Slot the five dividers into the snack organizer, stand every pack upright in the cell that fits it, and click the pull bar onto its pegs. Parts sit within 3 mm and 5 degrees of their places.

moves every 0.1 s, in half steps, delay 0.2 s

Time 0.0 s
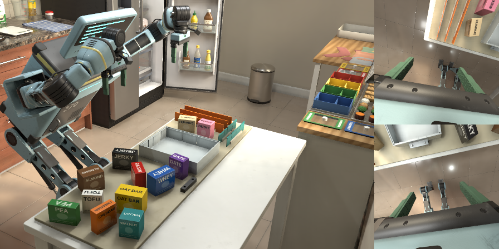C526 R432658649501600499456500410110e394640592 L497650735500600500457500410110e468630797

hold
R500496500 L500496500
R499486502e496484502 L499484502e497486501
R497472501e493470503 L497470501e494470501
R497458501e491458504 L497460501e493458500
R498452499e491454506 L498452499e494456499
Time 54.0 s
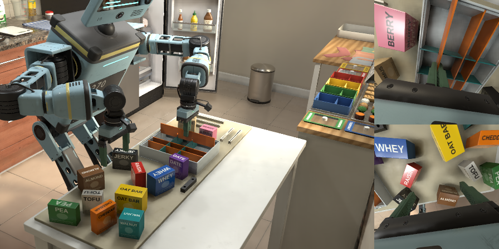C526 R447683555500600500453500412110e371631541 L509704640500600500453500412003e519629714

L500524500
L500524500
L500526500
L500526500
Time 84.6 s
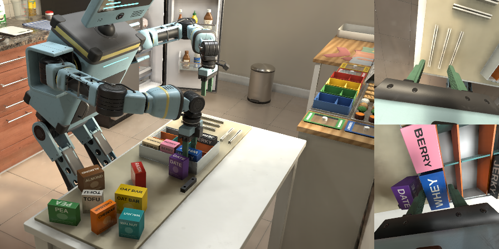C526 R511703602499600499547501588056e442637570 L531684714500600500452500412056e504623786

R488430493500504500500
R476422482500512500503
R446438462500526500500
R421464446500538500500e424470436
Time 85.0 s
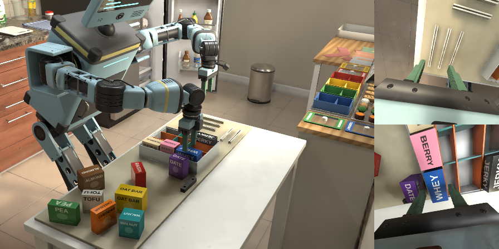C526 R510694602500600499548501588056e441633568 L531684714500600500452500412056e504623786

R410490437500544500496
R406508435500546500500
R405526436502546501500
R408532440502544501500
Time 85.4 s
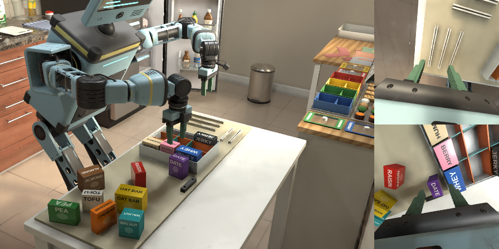C526 R492685589501600499571500570055e421627553 L531684714500600500452500412056e504622786

R409538441502542501500
R417542444500538500500
R436534455499530502500
R457524471499522502500
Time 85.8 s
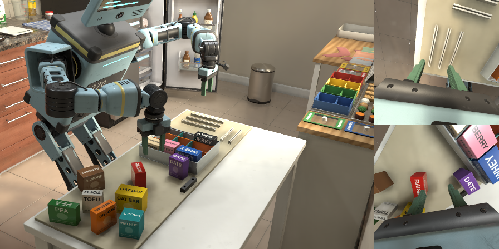C526 R475691578501600500588499547055e405630545 L531684714500600500452500412056e504622786

R480512487500512500500
R493504496
hold
hold
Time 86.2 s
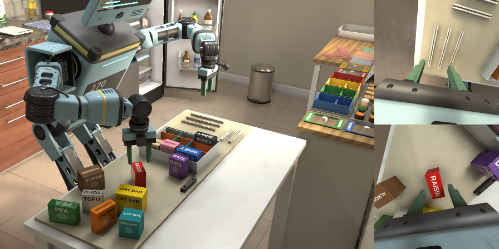C526 R465697571501600500595499531055e394633542 L531684714500600500452500412056e504622786

R501516498500498500500
R499530497e506502501
R498536499e506506501
R500532500
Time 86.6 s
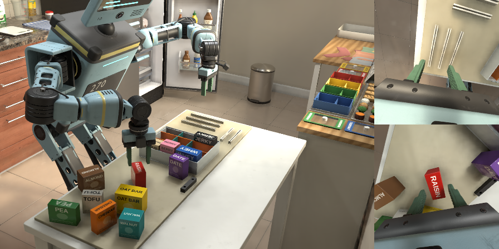C526 R465699571501600500595500531055e394633542 L531684714500600500452500412056e504622786

R500526500
R500518500
hold
hold
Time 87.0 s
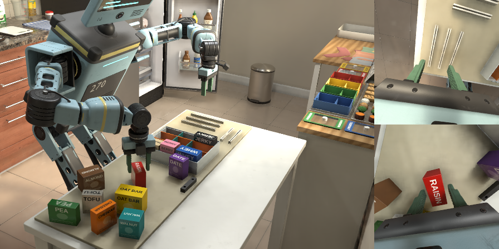C526 R465706570501600500595500531055e394635543 L531684714500600500452500412056e504622786

R500500500500500500472
hold
hold
hold
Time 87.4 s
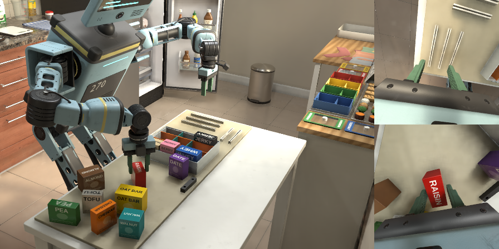C526 R465706570501600500595500531039e394635543 L531684714500600500452500412056e504622786

R500496500
R501476503500498500500
R504452512500496500500
R510430532500490500500
R520418555500484500500
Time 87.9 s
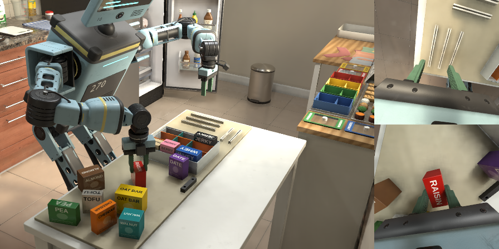C526 R465703571501600500595499532039e394634542 L531684714500600500452500412056e504622786

R522414566500484500500
R522416570502484501500e553460517
R525426577502482501500e559458523
R529440586500478500500e567464528 Le500500500
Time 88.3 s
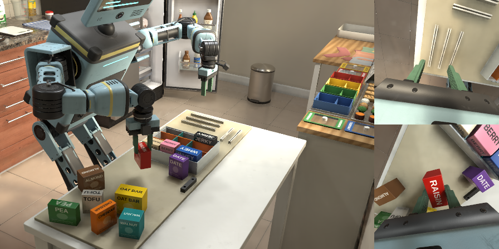C526 R469685583501600500591499542039e403626545 L531684714500600500452500412056e504623786

R535462595500474500500e576474533
R532490603501472503500e586490544
R537500603500472500500
R535516602501474498500
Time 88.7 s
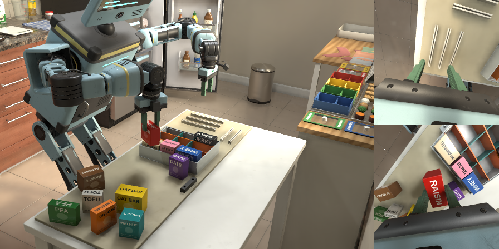C526 R474675599500600500583500555039e415621550 L531684714500600500452500412056e504623786

R534530601501474498500
R534532601501474498500
R532536600500474500500
R533538598500474500500e566514572
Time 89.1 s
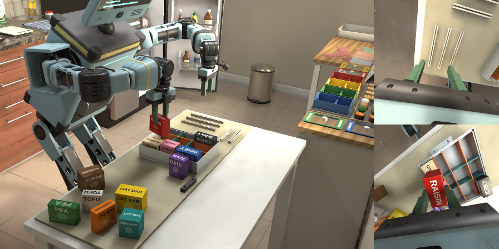C526 R482679624500600500569500573039e437623565 L531684714500600500452500412056e504623786

R532538596500476500500
R531536590500478500500
R524526571501482498500
R514518549501488498500
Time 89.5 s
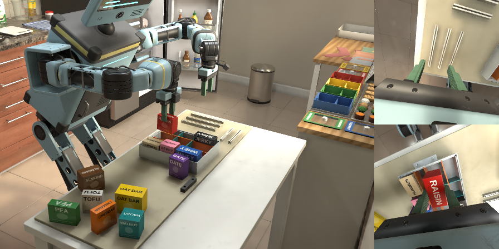C526 R489686643499600499556501583039e448626578 L531684714500600500452500412056e504623786

R507508523
R503502507500498500500
hold
hold
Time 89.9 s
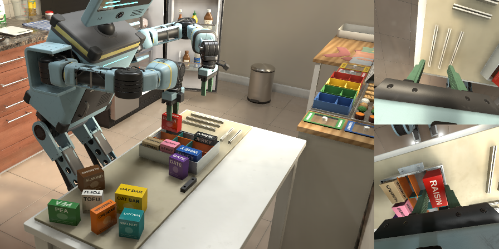C526 R492690655500600499547501588039e454629588 L531684714500600500452500412056e504623786

R501510498501500498500
R501520498502500497500
R500528500
R500532500
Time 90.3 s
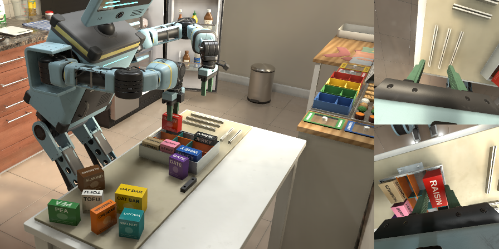C526 R492692654501600500547500588039e454630588 L531684714500600500452500412056e504623786

R500538500
R500542500
R500538500
R500528500
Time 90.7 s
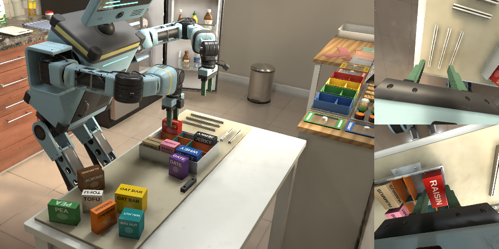C526 R493700654501600500547499588039e454635588 L531684714500600500452500412056e504623786

R500516500
hold
hold
R500500500500500500514
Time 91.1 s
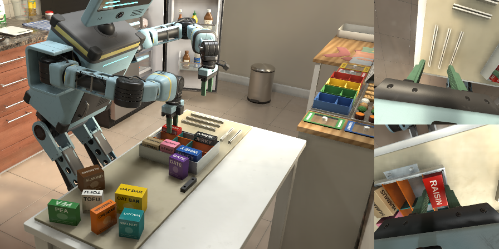C526 R493705654501600500547499588039e454637588 L531684714500600500452500412056e504623786

R500500500500500500508
hold
hold
R500496500
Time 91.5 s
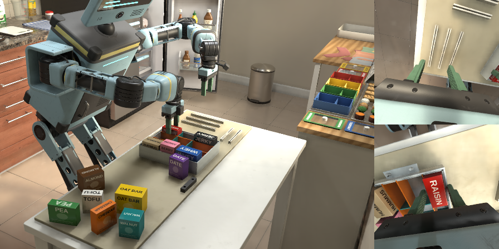C526 R493705654501600500547499588047e454637588 L531684714500600500452500412056e504623786

R500472500
R498448496500500500540
R483440478500502500540
R466446455500506500540
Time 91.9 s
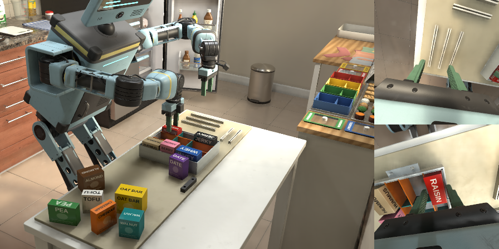C526 R493701654501600500547499588047e454636588 L531684714500600500452500412056e504623786

R448470428500510500529e454472426
R437492409500512500500
R429504402500514500500
R428504403499514502500
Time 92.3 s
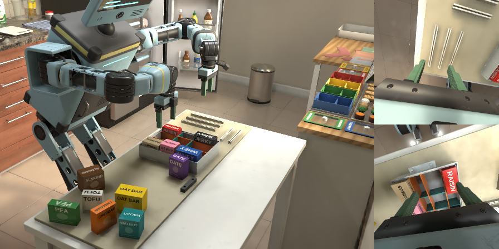C526 R484692643502600500552499586094e448629578 L531684714500600500452500412056e504623786

R428504403499514502500
R429504402499514502500
R428506401501514503500e386498429
R428506401501512503500e380496439
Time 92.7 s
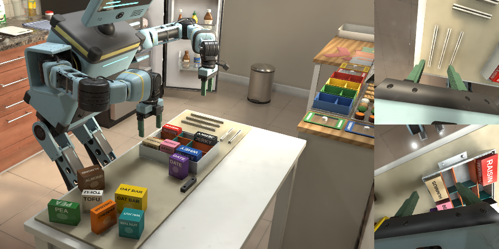C526 R467693619502600500561499579094e424629554 L531684714500600500452500412056e504623786

R428504403499512502500e377502451
R428504403499514502500e369506461
R428504403499514502500e366504473
R429506402499514502500e369504487
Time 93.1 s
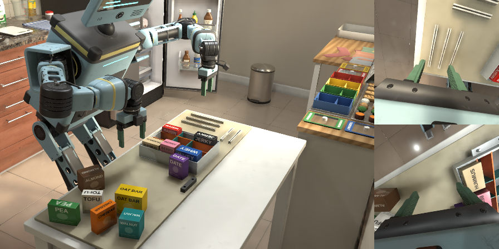C526 R452694597502600500569499572094e397629543 L531684714500600500452500412056e504623786

R431504403499514502500
R429504402499514502500
R429504402499512502500
R434506409499512502500
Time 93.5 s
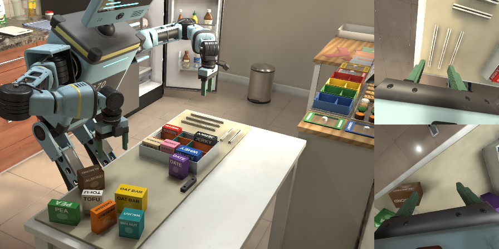C526 R436695576501600500576499565094e367631542 L531684714500600500452500412056e504623786

R447504429497510501500
R464502452497506501500
R483502475499504502500
hold
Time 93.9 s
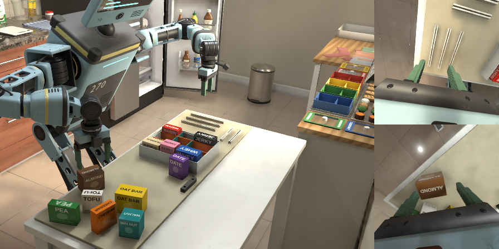C526 R425696560501600500580500559094e349633547 L531684714500600500452500412056e504623786

R501500498500500500500
hold
hold
R501514498
R501528498
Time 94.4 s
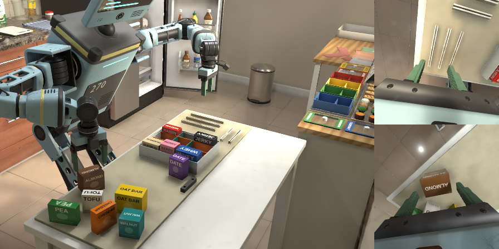C526 R424696559500600500581500559094e348633547 L531684714500600500452500412056e504623786

R501536498
R500534500
R500524500
R500514500500500500472
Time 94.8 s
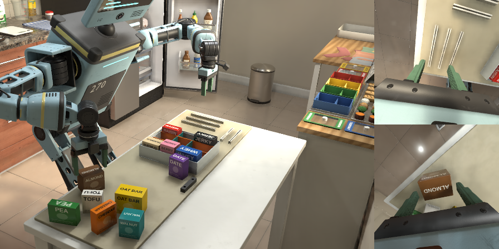C526 R424702559500600500581500559094e349634546 L531684714500600500452500412056e504623786

R500506500
hold
hold
R500496500
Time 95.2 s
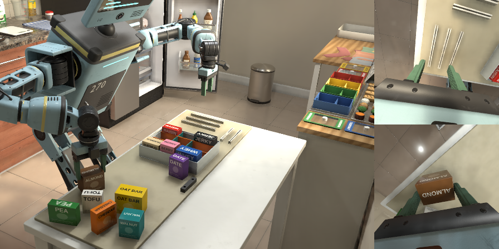C526 R424704559500600500581500559078e350635546 L531684714500600500452500412056e504623786

R499476502
R499450502
R503426507498496499500
R512416515500490500500
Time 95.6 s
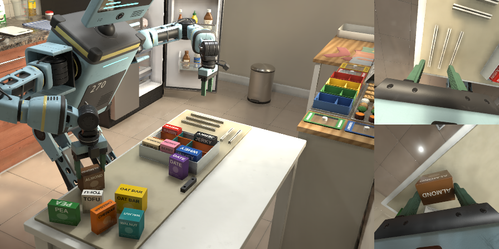C526 R424701559500600500581500559078e348634547 L531684714500600500452500412056e504623786

R531426538500474500500e540480485
R548446563500456500500e570474475
R561472580500444500500e593476476
R567492589502438501500e613480478
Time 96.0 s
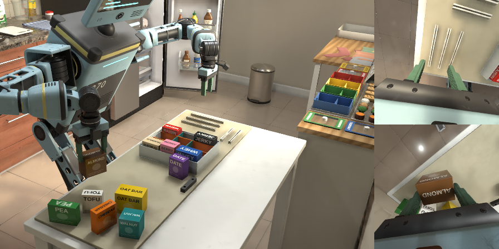C526 R429685565501600499572500570078e356630544 L531683714500600500452500412056e504623786

R570498591502436501500e624480486
R569498593501436498500e629480498
R569498593501436498500
R569498593501436498500
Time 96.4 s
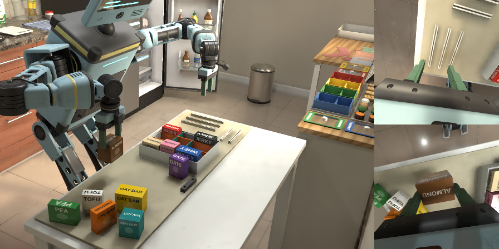C526 R443683584500600499533501594078e382626541 L531684714500600500452500412056e504623786

R569500593500436500500
R569500593500436500500e624488540
R570500591500436500500e617490550
R569500590501436498500e609498559
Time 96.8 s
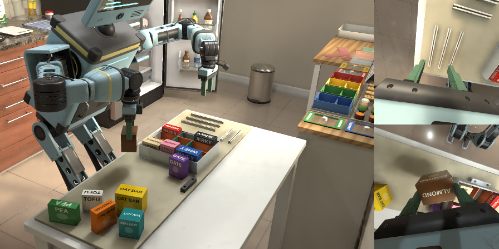C526 R458683604500600499484501599078e411623548 L531684714500600500452500412056e504623786

R569502590501436498500e600502563
R569502590501436498500e595504571
R567502589501438498500e585506575
R565502585501442498500e574504574
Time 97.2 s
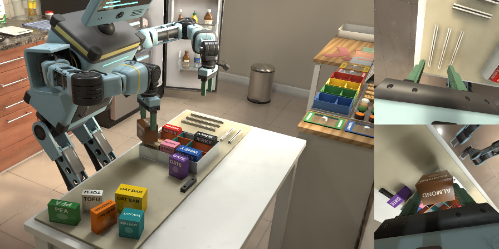C526 R473683624500600499440501580078e434623562 L531684714500600500452500412056e504623786

R550502567501454498500 L500500500
R535502543500468500500
R519500519500484500500
hold
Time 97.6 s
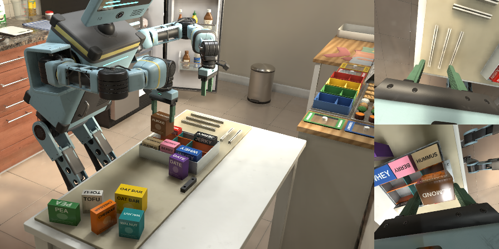C526 R484684641500600499414501551078e446624575 L531684714500600500452500412056e504623786

R500500500501500498500
R498500499
hold
R500500500
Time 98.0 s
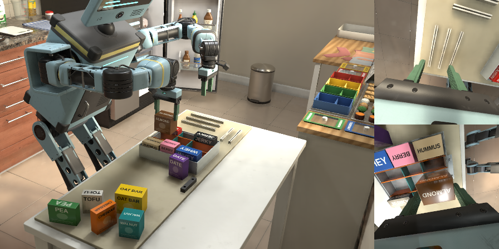C526 R486684643501600500412501547078e446625576 L531684714500600500452500412056e504623786

R501512503
R501526506502498501500
R500534504
R502534501501500498500
